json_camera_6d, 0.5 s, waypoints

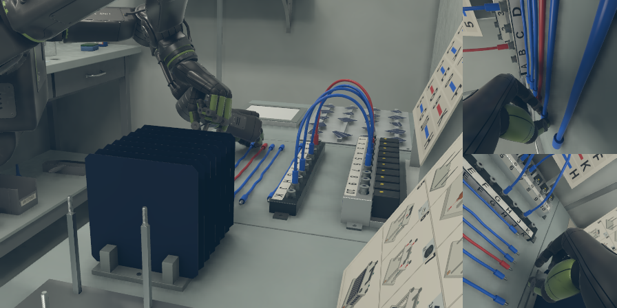R -44 -36 971, -9 99 6, 96 10 -26, 8, tips 15 30 124, 15 63 125, 6 44 74, -10 40 66, -22 39 59. L 51 -26 1329, 21 32 92, -96 -10 25, 0, tips 15 -38 124, 16 -58 125, 7 -44 68, -9 -40 60, -21 -39 54. Base. Camera 391, 2 -95 -31
{"right": {"position": [-0.044, -0.036, 0.971], "rotation": [0.263, -0.036, 0.964, 0.961, 0.101, -0.259], "gripper": 0.008, "thumb": [0.015, 0.030, 0.124], "index": [0.015, 0.063, 0.125], "middle": [0.006, 0.044, 0.074], "ring": [-0.010, 0.040, 0.066], "little": [-0.022, 0.039, 0.059]}, "left": {"position": [0.051, -0.026, 1.329], "rotation": [-0.172, 0.943, -0.286, -0.963, -0.100, 0.250], "gripper": 0.000, "thumb": [0.015, -0.038, 0.124], "index": [0.016, -0.058, 0.125], "middle": [0.007, -0.044, 0.068], "ring": [-0.009, -0.040, 0.060], "little": [-0.021, -0.039, 0.054]}, "base": [0.000, 0.000, 0.000]}

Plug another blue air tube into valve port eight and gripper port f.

{"right": {"position": [-0.042, -0.023, 0.985], "rotation": [0.263, -0.022, 0.965, 0.960, 0.100, -0.260], "gripper": 0.008, "thumb": [0.015, 0.030, 0.125], "index": [0.015, 0.063, 0.125], "middle": [0.006, 0.044, 0.073], "ring": [-0.010, 0.040, 0.065], "little": [-0.021, 0.039, 0.059]}, "left": {"position": [0.051, -0.067, 1.310], "rotation": [-0.190, 0.917, -0.351, -0.962, -0.102, 0.254], "gripper": 0.000, "thumb": [0.016, -0.048, 0.120], "index": [0.018, -0.046, 0.121], "middle": [0.007, -0.044, 0.063], "ring": [-0.010, -0.041, 0.056], "little": [-0.021, -0.040, 0.052]}, "base": [0.000, 0.000, 0.000]}
